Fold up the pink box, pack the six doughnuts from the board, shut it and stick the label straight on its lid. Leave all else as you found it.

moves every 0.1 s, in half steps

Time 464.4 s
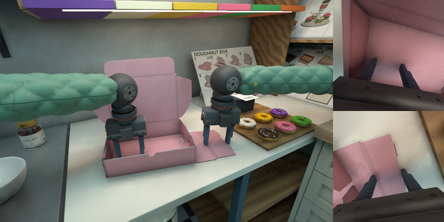C524 R537583381494600501599506511066e665541394 L464581360497600499598503518060e388510271

R493498496
hold
hold
hold
R495500497
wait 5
R495500497499500502500
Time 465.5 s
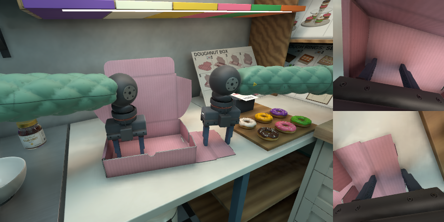C524 R537583381494600501599505512067e664542395 L464581360497600499598503518060e388510270

R495498497497500501500
R495496497495500502500
R495496497491500500500
R495494497487500500500
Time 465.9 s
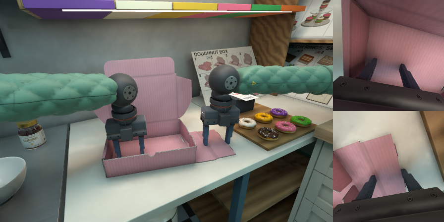C524 R537583381495600498599505512067e664542395 L464581360497600499598503518060e388510270

R495492497482500500500
R495492497478500500500
R495492497476500499500
R495492497478500500500
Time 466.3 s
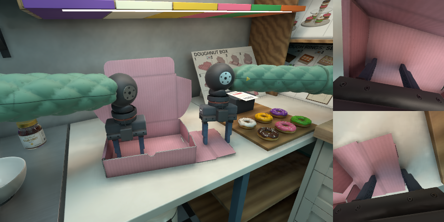C524 R536582381497598482599505511067e664543395 L464581360497600499598503518060e388510270

R495492497480500499500
R496492496482498500500
R496494496488500501500
hold
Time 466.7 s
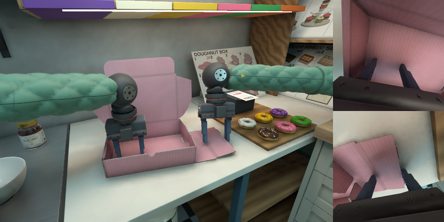C524 R536581382498595470599506511066e663543395 L464581360497600499598503518060e388510270

hold
R495496497
R493492496
R491490496
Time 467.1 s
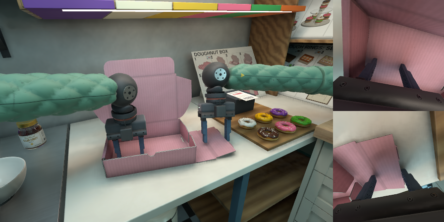C524 R536581382498595470599506511067e663543395 L464581360497600499598503518060e388510270

R491488496
R488488496
R487486496
R487486496
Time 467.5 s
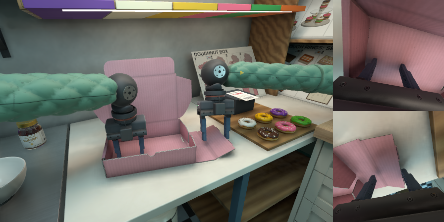C524 R535578381498595470599505511067e662543396 L464581360497600499598503518060e388510270

R487484496
R485484495 L501524498
R483484494
R483486494
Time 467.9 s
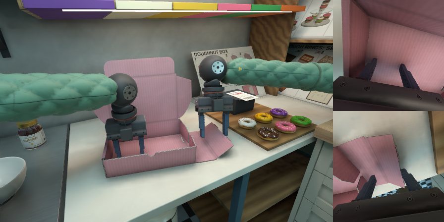C524 R534575381499595470599505511067e659542397 L464581360497600499598503518060e388510270

R480486495
R480488495
R482490496
R487492496
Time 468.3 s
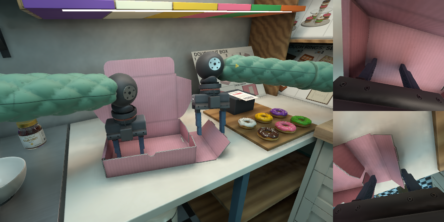C524 R530573381498595470599505511066e656541398 L464581360497600499598503518060e388510271

R493496496
hold
hold
R496500498506498501489
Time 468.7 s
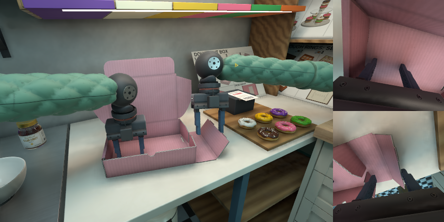C524 R530572381498595470599506511066e656541398 L464581360497600499598503518060e388510271

R496502498511498501478
R496504498515498501500
R496504500515498501484
R496504500514496503500
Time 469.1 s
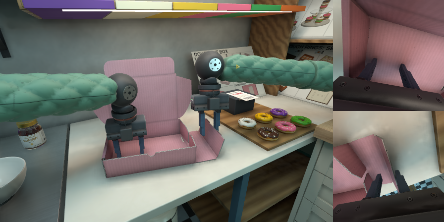C524 R530573380498597478599505513035e655541398 L464581360497600499598503518060e388510271

R498504499514496503488
R498504499515498501500
R497504501515498501489
R497504501515498501500
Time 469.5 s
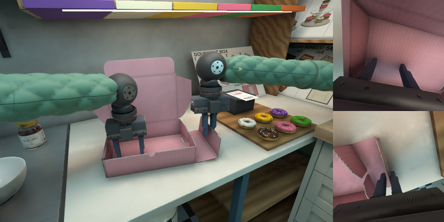C524 R529574380498599488599504515013e655540399 L464581360497600499598503518060e388510271

R497504501513498500489
R497502501513498500500
R496502498513498500500
R496502498511498501500
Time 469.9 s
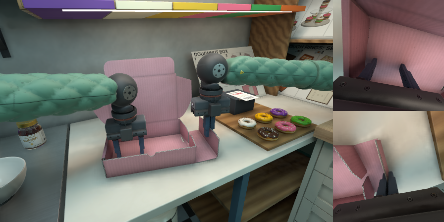C524 R529575380498600498598502518003e654540399 L464581360497600499598503518060e388510271

hold
hold
hold
R497496496e496494503
R496494498
